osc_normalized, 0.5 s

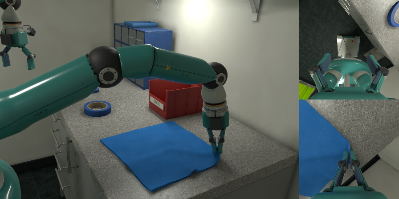R 384 -736 38, 10 -17 -98, 5 -98 18, 3. L 439 -3 192, 0 0 -100, 0 -100 0, 96. Camera -321 -706 454, 90 24 -37, 27 -96 4

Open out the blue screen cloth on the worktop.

[-0.005, -0.023, -0.046, -0.004, -0.002, 0.010, 0.54, 0.000, 0.000, 0.000, 0.000, 0.000, 0.000, -1.00]
